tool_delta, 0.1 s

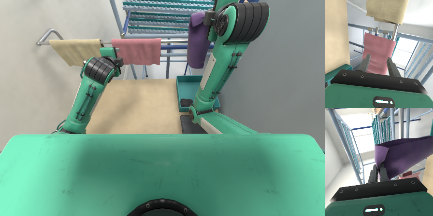R 172 187 477, -2 29 96, 1 96 -29, 8. L -217 355 474, -2 41 91, 0 -91 41, 50. Base. Head 0 62. Camera 829, 0 88 47, 100 0 0

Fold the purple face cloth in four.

R485527508495500500498 L500500500 B500500500 E500500
